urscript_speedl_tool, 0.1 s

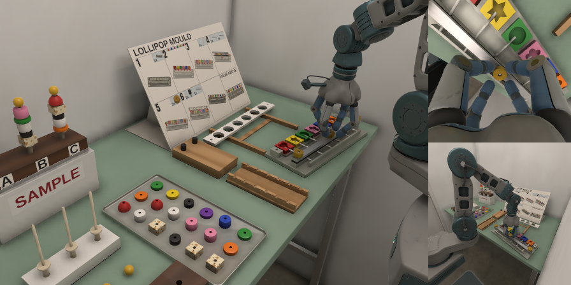R 359 516 946, 0 100 0, 70 0 72, 35, tips 0 -27 157, 27 0 157, 0 27 157, -27 0 157. Base. Camera 1434, 2 52 85, 100 -4 0

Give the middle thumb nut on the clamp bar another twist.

speedl(in_tool([0.001, 0.001, 0.015, 0.00, 0.00, 0.00]), a=5)
rq_move(196)
set_thumb([0.000, 0.000, 0.000])
set_index([0.000, 0.000, 0.000])
set_middle([0.000, 0.000, 0.000])
set_ring([0.000, 0.000, 0.000])
set_base([0.000, 0.000, 0.00])
